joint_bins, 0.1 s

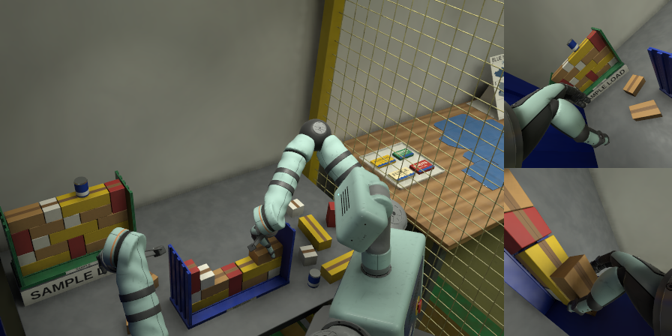R joints 125 53 -102 128 133 -113 159, 386 -145 119, -32 -16 -93, 80 -57 -18, 60, tips 13 3 105, 18 75 105, 4 76 105. L joints 77 52 -11 86 110 -128 53, 598 259 277, 0 -2 -100, -91 42 -1, 63, tips 13 -2 105, 18 -77 105, 3 -77 105. Torso joints 196. Base. Camera 11 903 1188, 31 -75 -58, -91 -42 5

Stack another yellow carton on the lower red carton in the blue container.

130 129 128 128 130 127 127 200 128 128 128 128 128 128 128 128 128 128 128 128 128 128 128 128 199 128 128 128 128 128 128 128 128 128 128 128 128 128
